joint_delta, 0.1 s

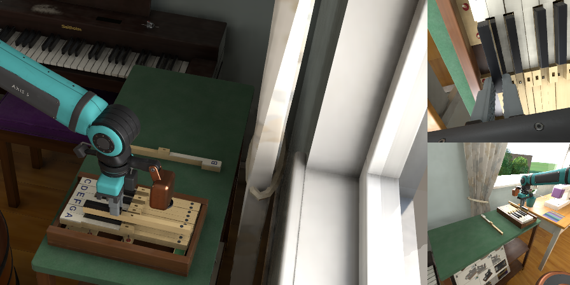R joints 31 5 101 1 74 -10, 613 -331 111, 0 1 -100, 37 93 1, 11. Camera 577 -1300 1137, 18 74 -65, 98 -17 9

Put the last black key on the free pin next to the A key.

R517505501496493483489
